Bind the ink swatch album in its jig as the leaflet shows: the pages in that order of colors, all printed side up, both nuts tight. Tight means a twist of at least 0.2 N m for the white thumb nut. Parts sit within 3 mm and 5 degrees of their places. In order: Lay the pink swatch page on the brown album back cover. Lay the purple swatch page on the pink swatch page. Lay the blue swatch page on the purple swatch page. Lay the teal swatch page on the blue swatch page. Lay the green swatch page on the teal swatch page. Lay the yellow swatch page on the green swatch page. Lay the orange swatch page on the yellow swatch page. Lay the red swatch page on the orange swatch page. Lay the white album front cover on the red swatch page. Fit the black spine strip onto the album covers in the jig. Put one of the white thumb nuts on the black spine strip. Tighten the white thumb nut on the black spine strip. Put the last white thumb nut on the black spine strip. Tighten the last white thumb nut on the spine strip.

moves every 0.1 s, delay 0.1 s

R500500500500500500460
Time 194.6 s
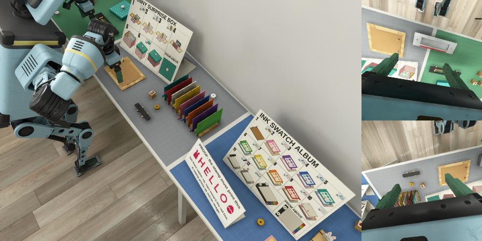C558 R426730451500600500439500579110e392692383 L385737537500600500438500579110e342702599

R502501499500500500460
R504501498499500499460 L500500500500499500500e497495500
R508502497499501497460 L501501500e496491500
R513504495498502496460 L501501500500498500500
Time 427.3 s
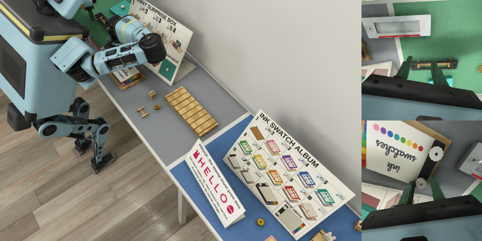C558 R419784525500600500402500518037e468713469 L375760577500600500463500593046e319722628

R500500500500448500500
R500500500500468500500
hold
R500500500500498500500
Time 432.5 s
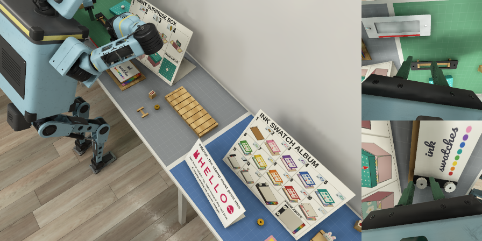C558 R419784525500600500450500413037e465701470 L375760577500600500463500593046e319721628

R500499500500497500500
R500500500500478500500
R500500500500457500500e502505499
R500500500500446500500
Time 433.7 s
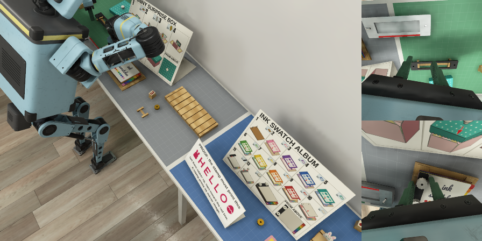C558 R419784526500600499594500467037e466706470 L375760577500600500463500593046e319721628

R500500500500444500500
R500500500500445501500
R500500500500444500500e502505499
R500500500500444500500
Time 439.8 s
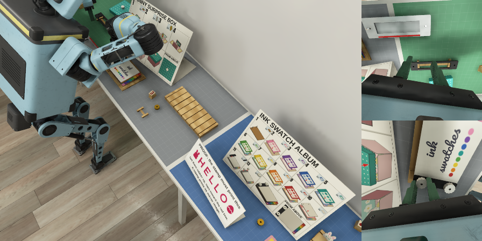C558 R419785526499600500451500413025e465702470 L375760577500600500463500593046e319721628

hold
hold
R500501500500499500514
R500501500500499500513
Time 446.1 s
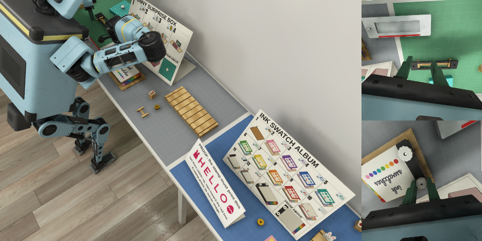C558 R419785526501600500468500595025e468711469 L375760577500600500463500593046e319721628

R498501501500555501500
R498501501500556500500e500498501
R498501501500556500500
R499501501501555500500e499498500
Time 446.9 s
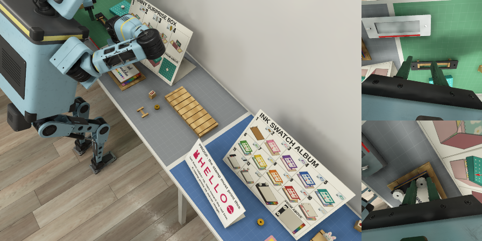C558 R419785525500600499597500525025e467708470 L375760577500600500463500593046e319721628

R499501502501556500500
R500501502501556500500e499497500
R500501501501556500500
R500501502500555500500e499497500
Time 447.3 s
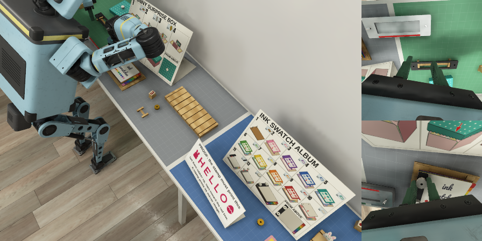C558 R419785525500600499584500446025e466706470 L375760577500600500463500593046e319721628

R500501502500555500500
R500501501500556500500e499497501
R501501501500556500500
R501501501500556500500e499496501
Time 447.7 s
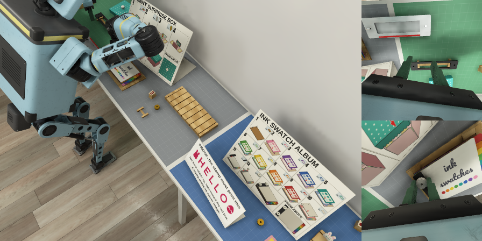C558 R419785525499600500518500402025e465704470 L375760577500600500463500593046e319721628

R501501501500552500500
R501501501500533500500
R500501500500512499500
hold
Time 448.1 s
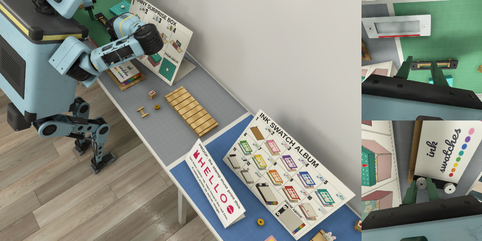C558 R419785526499600500452500412025e465702470 L375760577500600500463500593046e319721628

hold
R500501500500499500514
R500501500500499500512
hold
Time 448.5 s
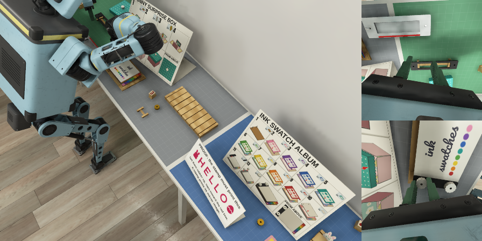C558 R419785526500600500450500414030e465702471 L375760577500600500463500593046e319721628

hold
R500500500500496500500
R500500500500477500500e502506498
R500500500500457500500
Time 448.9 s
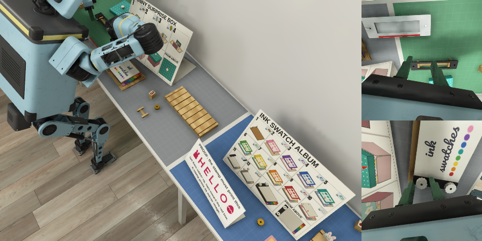C558 R419785526500600500452500412037e465702471 L375760577500600500463500593046e319721628

R500500500500446500500
R501499500500444500500e502505499
R500500500500445500500
R500500500500445500500e502506500
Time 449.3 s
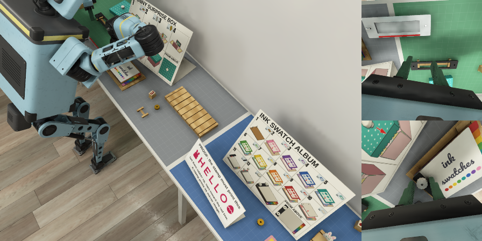C558 R419785526500600500522500402037e466704470 L375760577500600500463500593046e319721628

R500500500500444500500
R500500500500445500500e502505499
R500500500500444500500
R500500500500445500500e502505499
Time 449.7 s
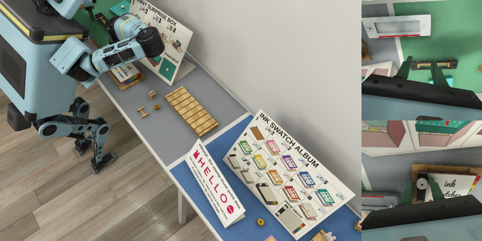C558 R419785526500600500586500449037e466706470 L375760577500600500463500593046e319721628

R500500500500445500500
R500500500500445500500e502505499
R500500500500444500500
R500500500500445500500e501504499
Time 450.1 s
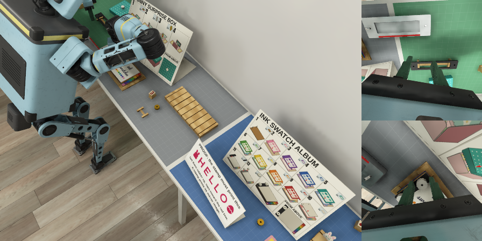C558 R419785526500600500596500528037e467708470 L375760577500600500463500593046e319721628

R500500500500444500500
R500500500500445500500e502505499
R500500500500444500500
R500501500500445500500e501504499
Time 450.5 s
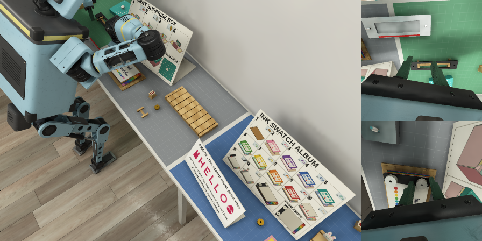C558 R419785526501600500544500590037e467710469 L375760577500600500463500593046e319721628

R500501500500445500500
R500499500500445500500e501504499
R500499500500444500500
R500501500499445500500e501505501
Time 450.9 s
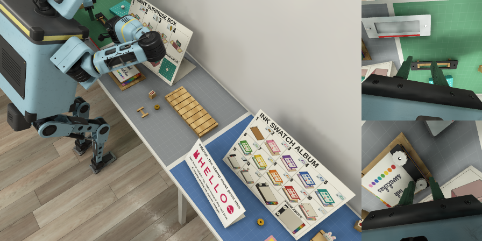C558 R419785526501600501464500593037e468711469 L375760577500600500463500593046e319721628

R500501500500444500500
R500500500500444500500e501504499
R500499500500445500500
R500500500500445500500e501504499
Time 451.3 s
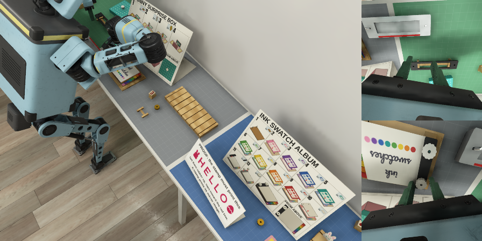C558 R419785526500600501407500538037e468712469 L375760577500600500463500593046e319721628

R500500500500444500500
R500501500500448500500
R500500501500467500500e501502500
R500500500
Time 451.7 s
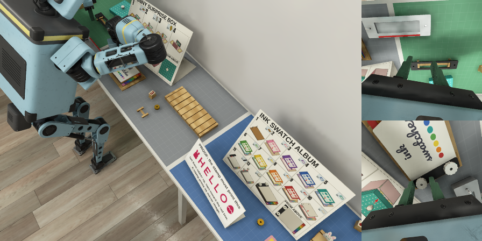C558 R419785526499600500408500460037e468713469 L375760577500600500463500593046e319721628

hold
hold
R500500500500500500496
hold
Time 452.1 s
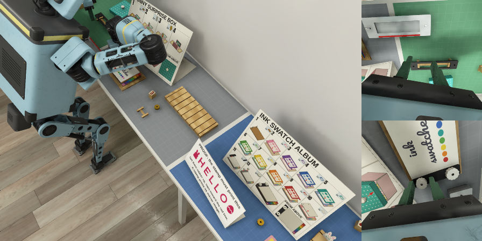C558 R419785526499600500413500450037e468714469 L375760577500600500463500593046e319721628

R500500500500500500496
hold
R500500500500500500496
hold
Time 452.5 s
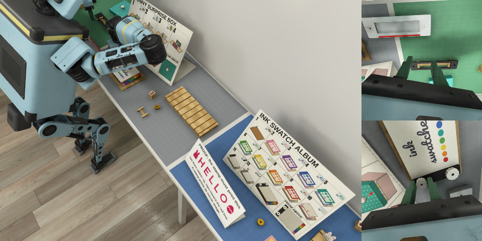C558 R419785526499600500413499450029e468714469 L375760577500600500463500593046e319721628

R500500500500500500496
hold
R500500500500504500500
R500500500500523500500
R500500500500544500500e499498501
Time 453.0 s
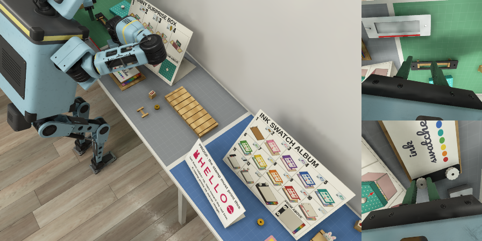C558 R419785526499600500412500452025e468714469 L375760577500600500463500593046e319721628

R500500500500553500500
R500500500500555500500e500498500
R500500500500556500500
R500500500500556500500e499498501
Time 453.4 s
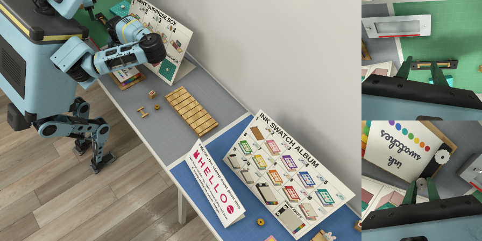C558 R419785526500600501402500521025e468713469 L375760577500600500463500593046e319721628

R499500500500556500500
R499500500500557500500e499498502
R499500500500557500500
R499500500500556500500e499498502
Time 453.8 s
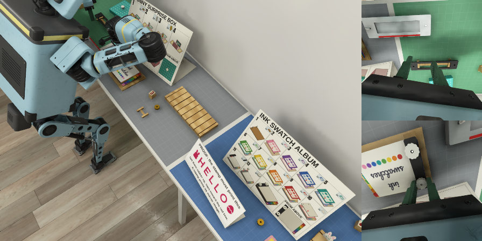C558 R419785526500600501450500586025e468711469 L375760577500600500463500593046e319721628

R499500500500556500500
R499499501500556500500e499497502
R499499501500557500500
R500500501501556500506e499497500
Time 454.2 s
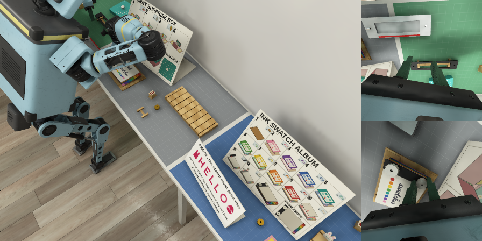C558 R419785526501600500530500595024e467710470 L375760577500600500463500593046e319721628

R500500501501556500500
R500500500500557500500e499498501
R500500500500557500500
R500500500500557500500e500497499
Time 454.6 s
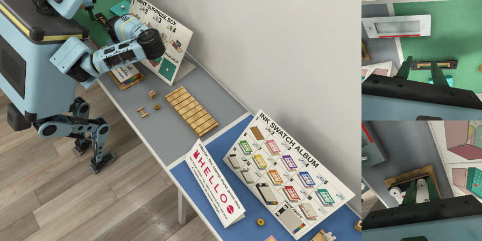C558 R419785526500600499590500543025e467708470 L375760577500600500463500593046e319721628

R500500500500556500500
R499500499500556500500e499496500
R499500499500557500500
R499500500500557500500e499497500
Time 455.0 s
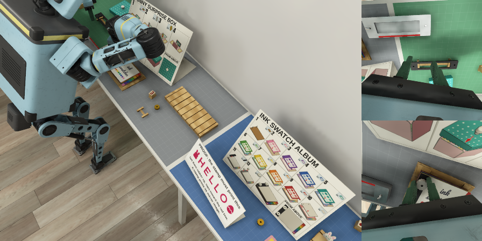C558 R419785526500600500593500462025e466707470 L375760577500600500463500593046e319721628

R499500500500557500500
R499499500500553500506
R499499501500534500500e500497501
R500499501500513500500
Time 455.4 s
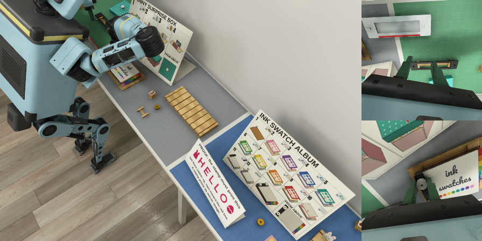C558 R419785525500600500536500407025e466704470 L375760577500600500463500593046e319721628

hold
hold
hold
hold
R500499501500521500500
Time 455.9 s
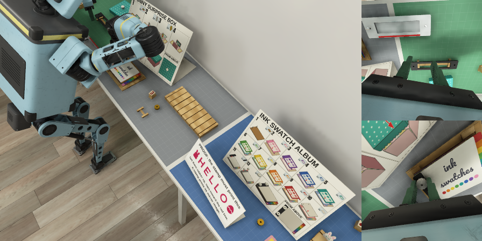C558 R419785525499600499526500403025e466705470 L375760577500600500463500593046e319721628

R500499501500543500500e498496500
R499499501500552500500
R499499501500550500500e498496500
R500500501500532500500
